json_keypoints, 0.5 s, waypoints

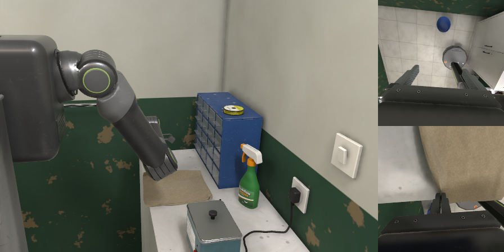R 444 -404 940, -2 0 -100, -100 -2 2, 3. L 311 320 1370, 0 0 -100, 0 -100 0, 110. Camera -749 -281 1576, 92 -22 -34, -22 -98 3
{"right": {"points": [446.8, -404.1, 1059.6, 455.7, -403.8, 939.4, 433.1, -404.1, 939.8]}, "left": {"points": [310.8, 319.6, 1490.4, 310.6, 254.6, 1370.4, 310.6, 384.6, 1370.5]}}

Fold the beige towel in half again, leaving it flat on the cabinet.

{"right": {"points": [429.5, -404.3, 1073.7, 439.4, -403.7, 953.7, 419.4, -403.9, 953.7]}, "left": {"points": [311.3, 319.7, 1490.2, 311.2, 254.7, 1370.2, 311.2, 384.7, 1370.3]}}
